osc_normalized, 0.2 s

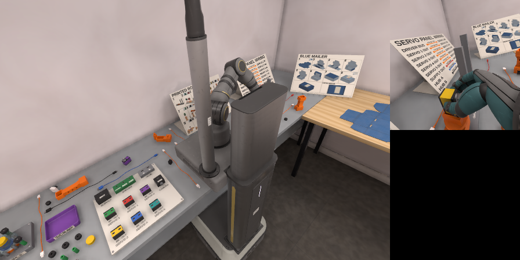R 211 -492 112, 86 0 -51, 0 -100 0, 19, tips 13 23 104, 19 55 105, 6 55 105. Base. Camera -446 455 785, 65 -43 -62, -62 -78 -11

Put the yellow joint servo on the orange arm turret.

[-0.005, 0.001, -0.009, 0.000, 0.000, 0.000, 0.89, 0.000, 0.000, 0.000, 0.000, 0.000, 0.000, 0.000, 0.000, 0.000, 0.000, 0.000, 0.000]
